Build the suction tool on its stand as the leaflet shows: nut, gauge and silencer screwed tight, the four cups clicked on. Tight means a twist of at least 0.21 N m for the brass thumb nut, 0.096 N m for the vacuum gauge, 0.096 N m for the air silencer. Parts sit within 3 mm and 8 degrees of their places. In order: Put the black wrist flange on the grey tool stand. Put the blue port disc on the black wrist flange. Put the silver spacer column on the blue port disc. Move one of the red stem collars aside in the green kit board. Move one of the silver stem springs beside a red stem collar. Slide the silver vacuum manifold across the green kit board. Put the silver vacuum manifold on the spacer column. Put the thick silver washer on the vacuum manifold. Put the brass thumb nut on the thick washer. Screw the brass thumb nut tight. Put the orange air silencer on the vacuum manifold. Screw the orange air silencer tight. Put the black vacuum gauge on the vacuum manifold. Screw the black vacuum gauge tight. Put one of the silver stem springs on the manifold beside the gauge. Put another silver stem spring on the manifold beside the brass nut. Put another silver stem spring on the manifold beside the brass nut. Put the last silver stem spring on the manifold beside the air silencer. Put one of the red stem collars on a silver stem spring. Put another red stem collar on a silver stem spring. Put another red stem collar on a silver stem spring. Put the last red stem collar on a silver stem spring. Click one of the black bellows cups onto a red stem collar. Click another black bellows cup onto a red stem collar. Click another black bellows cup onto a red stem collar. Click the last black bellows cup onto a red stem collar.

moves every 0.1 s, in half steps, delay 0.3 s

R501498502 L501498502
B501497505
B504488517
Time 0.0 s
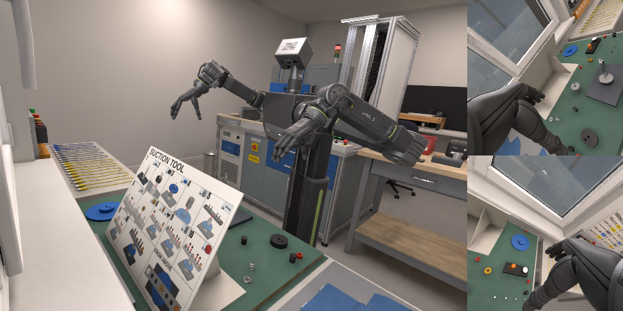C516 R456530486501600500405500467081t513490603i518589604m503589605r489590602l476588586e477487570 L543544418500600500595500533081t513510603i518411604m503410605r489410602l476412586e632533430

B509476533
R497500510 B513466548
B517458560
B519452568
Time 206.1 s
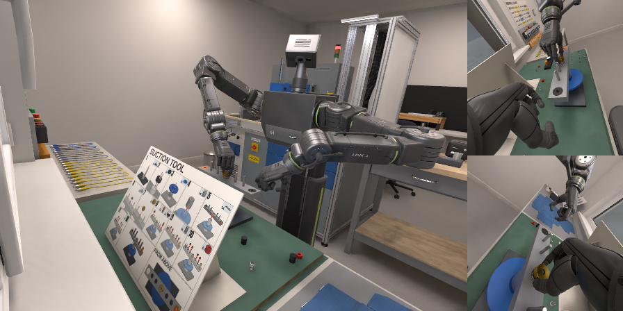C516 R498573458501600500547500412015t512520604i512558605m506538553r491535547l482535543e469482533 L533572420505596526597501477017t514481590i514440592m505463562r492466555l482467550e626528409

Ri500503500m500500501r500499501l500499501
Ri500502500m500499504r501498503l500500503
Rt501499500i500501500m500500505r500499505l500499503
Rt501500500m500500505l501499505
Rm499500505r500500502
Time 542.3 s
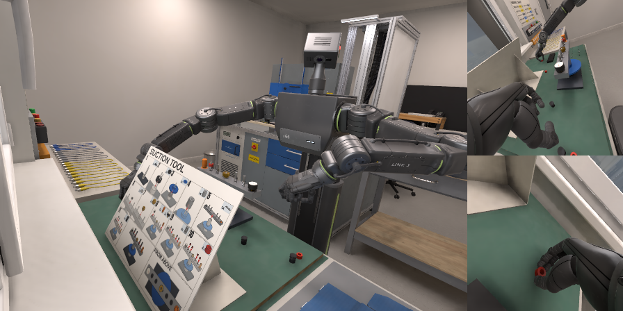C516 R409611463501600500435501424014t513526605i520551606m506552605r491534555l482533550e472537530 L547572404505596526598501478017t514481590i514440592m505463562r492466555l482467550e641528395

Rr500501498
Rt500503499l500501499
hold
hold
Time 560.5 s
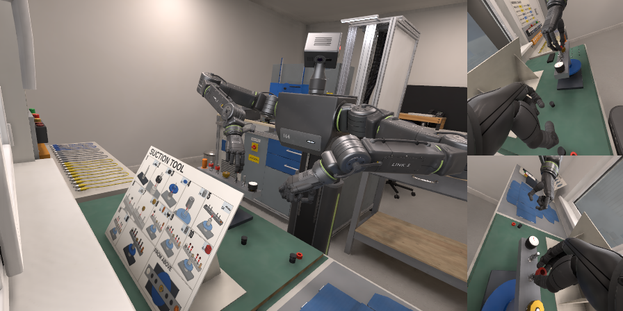C516 R507567449501600500516500401011t513526605i520548605m505550605r492534552l482533547e471498536 L548572404505596526598501478017t514481590i514440592m505463562r492466555l482467550e641528395

R499506502
R499512502
R499516502
R501516502
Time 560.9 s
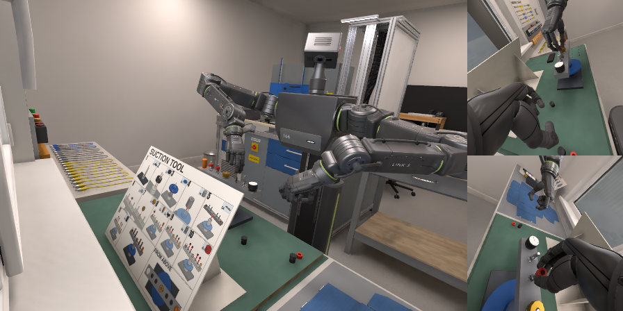C516 R507567449501600500516500401011t512526605i520548605m505550605r492534551l482533547e471498536 L548572404505596526598501478017t514481590i514440592m505463562r492466555l482467550e641528395

R501514502
R503512503
hold
hold
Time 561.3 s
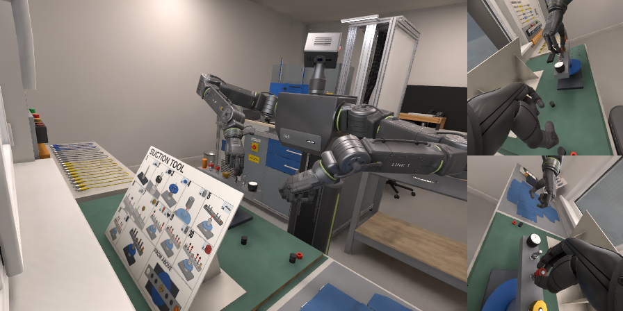C516 R507569449501600500516500401011t512526605i520548605m505551605r492534551l482533547e471500535 L548572404505596526598501478017t514481590i514440592m505463562r492466555l482467550e641528395

hold
hold
hold
Rt501504499i500498499m500498499
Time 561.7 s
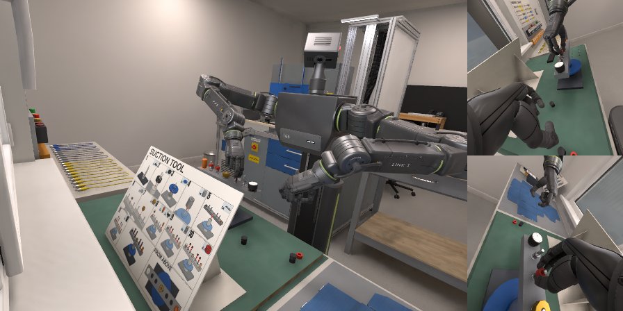C516 R507571449501600500516500401011t512526605i520548605m505551605r492534551l482533547e471501535 L548572404505596526598501478017t514481590i514440592m505463562r492466555l482467550e641528395

Rt501501500i500499500m500499500
Rt500499500i500501500m500501500
Rt500499500i500502500m500501500
Rt500498500i500502500m500502500
Rt500497500i500503500m500503500
Rt500495500i500507500m500506500r500500501
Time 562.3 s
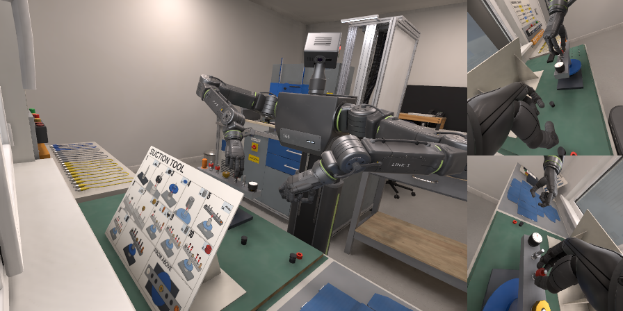C516 R507571449501600500516500401013t511525605i520548605m505552606r492534551l482533547e471501535 L548572404505596526598501478017t514481590i514440592m505463562r492466555l482467550e641528395

R499500502t501497500i500508500r500500502l500500501
Rr500499502
Rr500499502l500500501
Rr500500502l500500501
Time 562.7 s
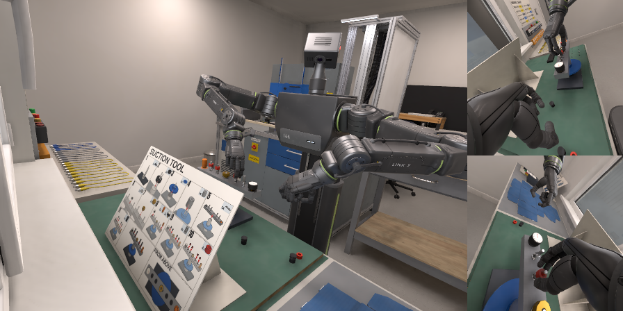C516 R507571449501600500516500401019t511522605i520552605m505555606r492534551l482533547e471501535 L548572404505596526598501478017t514481590i514440592m505463562r492466555l482467550e641528395

Rr500500502l500500501
Rl500500501
Rl500500501
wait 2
Lt500500501i500499502m500500501
